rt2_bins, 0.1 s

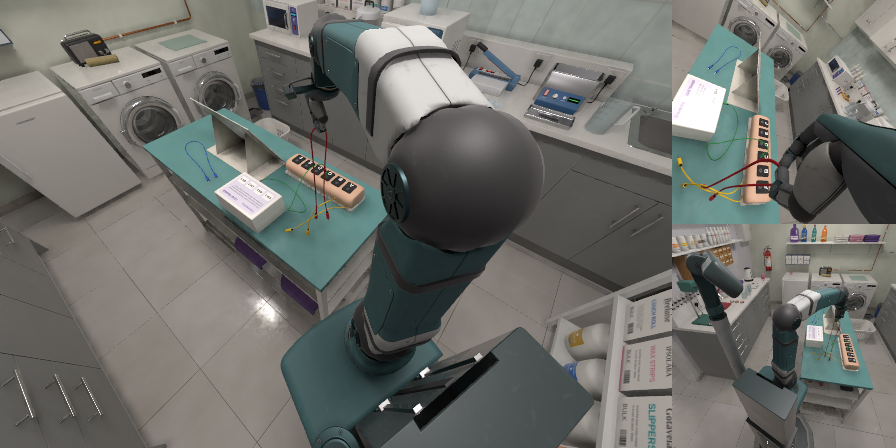R 511 -119 460, -7 -3 -100, 97 -22 -6, 0, tips 18 39 106, 19 52 107, 6 45 63. Base. Head -31 53. Camera 3 135 812, 52 -31 -80, -51 -86 0

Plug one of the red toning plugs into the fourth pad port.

0 129 127 129 120 138 148 255 128 128 128 128 128 128 128 128 128 128 128 128 128 128
